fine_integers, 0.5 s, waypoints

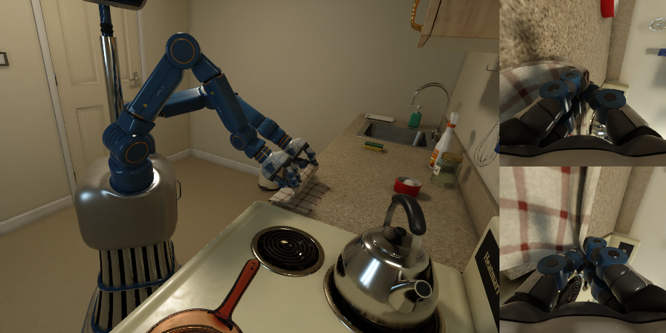R 540 -347 78, 67 -50 -55, 44 -32 84, 0, tips 0 -7 116, 16 8 120, -17 8 119. L 683 -205 77, 66 -60 -45, 33 -31 89, 0, tips 0 6 116, 17 -8 120, -18 -8 119. Camera 157 -1069 471, 28 87 -40, 96 -27 8
54033,-34708,7772,19619,9964,5360,0,0,-717,11590,1642,837,11971,-1697,771,11949,68318,-20545,7687,19037,8413,5171,0,0,620,11638,1701,-795,11960,-1805,-763,11942

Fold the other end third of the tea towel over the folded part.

56911,-37500,3791,19617,9783,5377,0,0,65,11076,1525,216,11657,-1564,228,11619,71334,-23514,3754,18642,8189,5359,0,0,-291,11056,1481,-191,11682,-1559,-283,11741
